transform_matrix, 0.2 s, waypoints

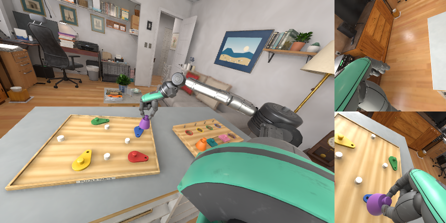R 470 -420 127, 1 0 -100, 87 49 1, 6, tips 15 31 124, 16 60 125, 6 44 65, -10 41 58, -22 41 53. L 447 220 385, 0 0 -100, -100 0 0, 96, tips 15 12 123, 21 -106 124, 4 -106 125, -13 -107 122, -28 -104 102. Base. Head -55 20. Camera 179 -76 414, 43 -77 -47, -79 -57 21
right matrix: -0.493 0.870 0.014 0.470 0.870 0.493 0.001 -0.420 -0.006 0.013 -1.000 0.127; gripper: 0.006; thumb: 0.015 0.031 0.124; index: 0.016 0.060 0.125; middle: 0.006 0.044 0.065; ring: -0.010 0.041 0.058; little: -0.022 0.041 0.053
left matrix: 0.001 -1.000 -0.003 0.447 -1.000 -0.001 -0.001 0.220 0.001 0.003 -1.000 0.385; gripper: 0.096; thumb: 0.015 0.012 0.123; index: 0.021 -0.106 0.124; middle: 0.004 -0.106 0.125; ring: -0.013 -0.107 0.122; little: -0.028 -0.104 0.102
base: 0.000 0.000 0.000
head: -0.964 0.354

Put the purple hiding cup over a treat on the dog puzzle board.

right matrix: -0.399 0.917 0.006 0.441 0.917 0.399 -0.005 -0.469 -0.007 0.003 -1.000 0.133; gripper: 0.000; thumb: 0.016 0.042 0.121; index: 0.016 0.051 0.123; middle: 0.006 0.044 0.064; ring: -0.010 0.041 0.057; little: -0.021 0.041 0.052
left matrix: 0.001 -1.000 -0.002 0.447 -1.000 -0.001 0.000 0.220 0.000 0.002 -1.000 0.385
